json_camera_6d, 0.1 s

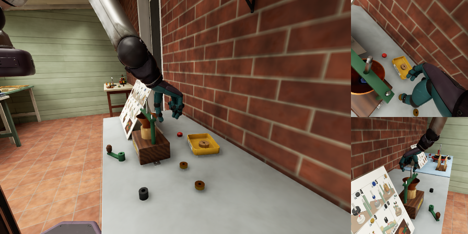R -25 -2 556, 3 95 32, 79 -22 57, 45, tips 15 17 124, 24 77 126, 6 77 126, -10 40 66, -22 39 60. Base. Camera 348, -2 -95 -31
{"arm": {"position": [-0.025, -0.002, 0.556], "rotation": [-0.607, -0.240, 0.758, 0.794, -0.219, 0.567], "gripper": 0.045, "thumb": [0.015, 0.017, 0.124], "index": [0.024, 0.077, 0.126], "middle": [0.006, 0.077, 0.126], "ring": [-0.010, 0.040, 0.066], "little": [-0.022, 0.039, 0.060]}, "base": [0.000, 0.000, 0.000]}

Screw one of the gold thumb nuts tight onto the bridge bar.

{"arm": {"position": [0.004, 0.063, 0.550], "rotation": [-0.698, -0.211, 0.684, 0.715, -0.233, 0.658], "gripper": 0.045, "thumb": [0.015, 0.017, 0.124], "index": [0.024, 0.077, 0.126], "middle": [0.006, 0.077, 0.126], "ring": [-0.010, 0.040, 0.066], "little": [-0.021, 0.039, 0.060]}, "base": [0.000, 0.000, 0.000]}
